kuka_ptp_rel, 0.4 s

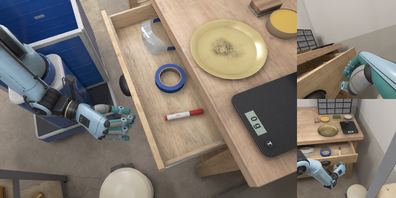R joints -25 -21 62 117 -32 -56 66, 637 352 758, 2 84 -55, 94 17 29, 15, tips 18 35 148, 25 68 150, 5 68 149, -14 69 145, -32 106 130. Camera 869 378 1370, -40 9 -91, 34 94 -6

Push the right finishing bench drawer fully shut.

PTP_REL {A1 -0.03, A2 0.75, A3 2.97, A4 -0.71, A5 0.74, A6 -6.66, A7 0.52}
GRIP(0.8)
SET_thumb({thumb_x 0.3, thumb_y 6.2, thumb_z 0.0})
SET_index({index_x 0.0, index_y -4.7, index_z 0.1})
SET_middle({middle_x 0.0, middle_y -4.8, middle_z 0.1})
SET_ring({ring_x -0.9, ring_y -6.2, ring_z 0.2})
